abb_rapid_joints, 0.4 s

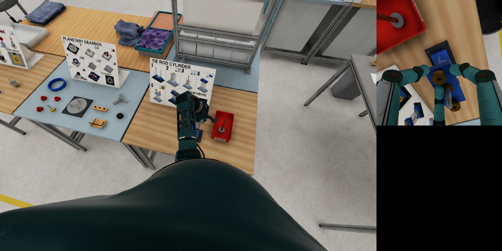R joints -15 25 74 -38 -85 -110, 546 57 959, 0 -1 -100, -55 83 -1, 42, tips 0 -29 152, 26 15 152, -25 15 152. Torso joints 842. Base. Camera 95 14 1720, 48 11 -87, 21 -98 0
MoveAbsJ [-15.4,25.4,73.6,-38.3,-85.5,-109.8], vmax, fine, tool0;
g_MoveTo 42.0;
Set_thumb [0.0,-28.7,152.3];
Set_index [25.9,15.0,152.1];
Set_middle [-25.3,14.6,152.4];
Set_torso [841.9];
Set_base [0.0,0.0,0.0];

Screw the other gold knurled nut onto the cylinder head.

MoveAbsJ [-15.4,25.4,73.5,-38.3,-85.5,-109.7], vmax, fine, tool0;
g_MoveTo 17.9;
Set_thumb [0.0,-16.8,152.3];
Set_index [14.7,8.4,152.2];
Set_middle [-15.0,8.4,152.4];
Set_base [-0.1,0.0,0.0];
